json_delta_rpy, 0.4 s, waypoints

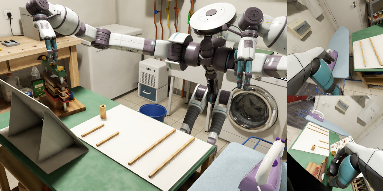R 743 -609 291, 1 0 -100, 55 83 0, 49, tips 21 23 153, 34 92 155, 9 93 154. L 515 251 286, 0 0 -100, -94 -34 0, 119, tips 21 14 152, 30 -130 154, 6 -130 154. Camera 1583 394 684, -78 -44 -44, -50 87 3

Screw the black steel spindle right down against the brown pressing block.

{"right": {"position": {"x": -1.0, "y": 0.3, "z": 1.1}, "rotation": {"roll": 0.1, "pitch": 0.3, "yaw": 1.3}, "grip": 0.26, "thumb": {"thumb_x": 0.6, "thumb_y": 11.3, "thumb_z": -1.8}, "index": {"index_x": -0.9, "index_y": -4.9, "index_z": -1.0}, "middle": {"middle_x": 0.0, "middle_y": -4.9, "middle_z": -1.8}}, "left": {"position": {"x": -0.6, "y": 0.1, "z": 0.0}, "rotation": {"roll": -0.1, "pitch": 0.0, "yaw": 0.0}}}
